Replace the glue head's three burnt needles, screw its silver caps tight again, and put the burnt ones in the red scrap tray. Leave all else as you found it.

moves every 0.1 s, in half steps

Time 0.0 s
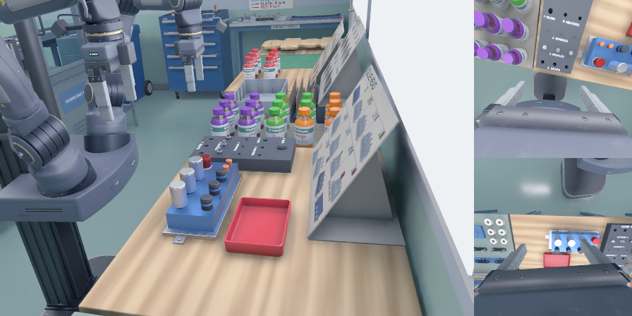C526 R441557430500600500511500599110e367511452 L468572521500600500489500401110e412513577

R498498503 L499498502
B501497499
R499498502 B504488497
B508476494
L498500496 B512464490
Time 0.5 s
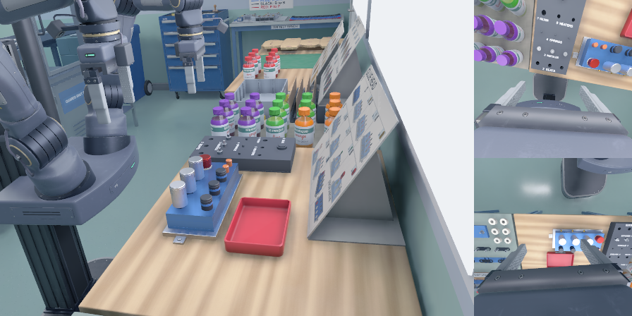C526 R441557423500600500512500599110e367511447 L469572513500600500488500401110e414513571

B516454487
B518446485
B519441484
B520437483
B521438484
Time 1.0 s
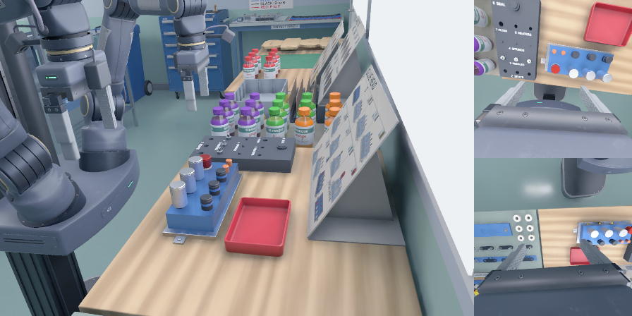C526 R441557386500600500518500598110e368511417 L474572475500600500482500402110e422513539

B520440484
B518445485
B516452487
B513461490
B509472492
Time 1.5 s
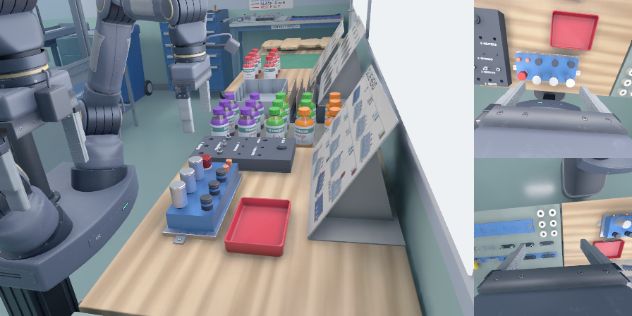C526 R439557356500600500522500598110e368511389 L476572444500600500478500403110e427513508

B505485496
hold
hold
hold
hold
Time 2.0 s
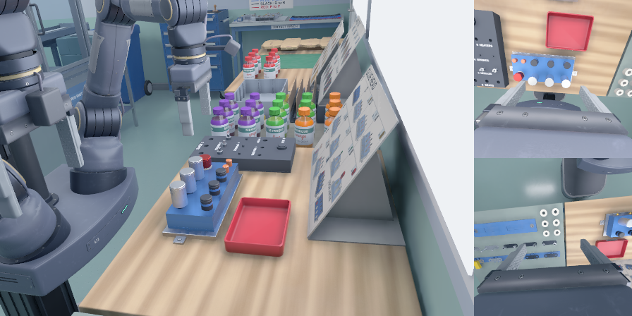C526 R439557354500600500523500597110e368511385 L476572441500600500477500403110e428513503

hold
hold
hold
R504506521500514500497 L500506523500500500493
R510514542500530500500 L501516547500500500478
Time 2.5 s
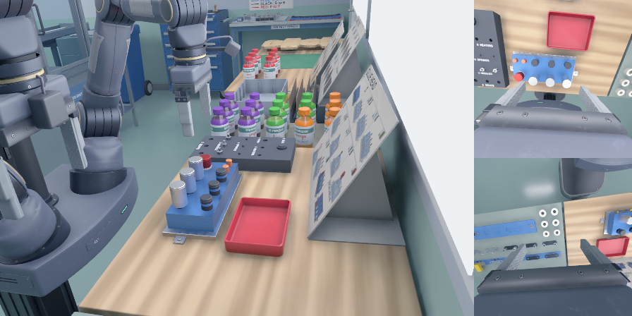C526 R440558356500600500529500596110e368511385 L476573444500600500477500403110e428513504

R518522568500550500500 L505526578
R524530588500568500500 L508534599498500499467
R527536598500574500485 L508538609
R527538601500578500478 L507540610500500500481
R528536599500578500500 L507538610
